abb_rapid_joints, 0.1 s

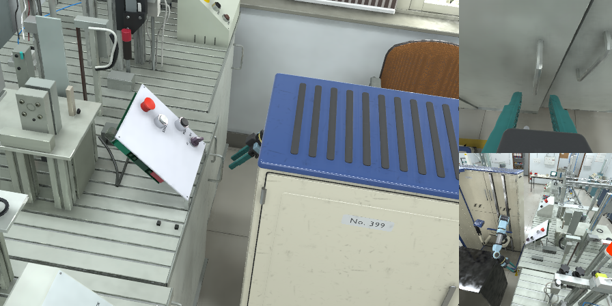R joints 29 24 -48 109 67 63 -111, 499 -564 705, 65 0 -76, -1 -100 0, 35. Torso joints 279. Camera 350 978 2044, 8 -76 -64, -98 -16 7
MoveAbsJ [29.3,23.7,-47.8,108.7,67.3,62.9,-110.5], vmax, fine, tool0;
g_MoveTo 35.4;
Set_torso [279.3];

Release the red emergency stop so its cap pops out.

MoveAbsJ [29.1,23.3,-48.0,108.5,66.8,63.0,-109.9], vmax, fine, tool0;
